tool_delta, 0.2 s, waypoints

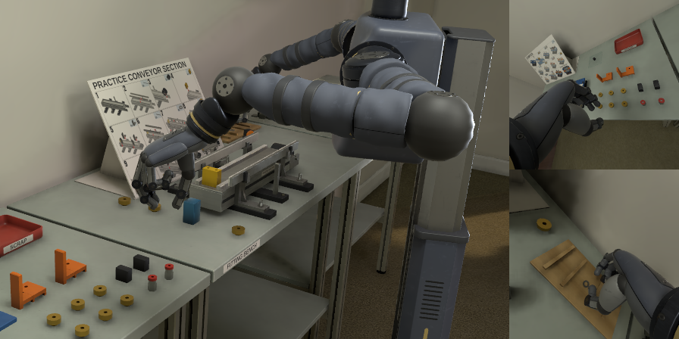R -24 653 2265, 0 100 -1, -98 0 21, 11, tips 18 28 107, 18 65 108, 6 43 74, -10 41 66, -22 39 60. L -113 462 1127, 0 100 0, 100 0 -4, 21, tips 15 -28 125, 24 -65 125, 6 -64 125, -10 -40 66, -21 -39 60. Base. Camera 684, 2 33 94, 100 -7 0

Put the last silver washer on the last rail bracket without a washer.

R500500502500500500501t500500500i500500500m500500500r500500500l500499500 L500500500500500500499t500500500i500500500m500500500r500499499l500500500 B500500500
